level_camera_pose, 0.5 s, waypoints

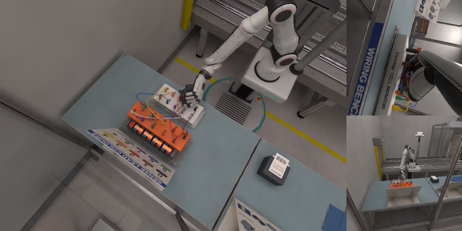R 92 1051 491, -87 45 -20, 20 -6 -98, 0, tips 20 52 154, 27 77 158, 9 64 89, -14 61 80, -31 59 73. Base. Camera 1113, 5 94 35, 100 -5 0
R523763373413545480520494402000t500500500i500500500m500500500r500500500l500500500 B500500500

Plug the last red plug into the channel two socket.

R523763373413545479521495402016t505489501i497516498m499499519r500496513l501497511
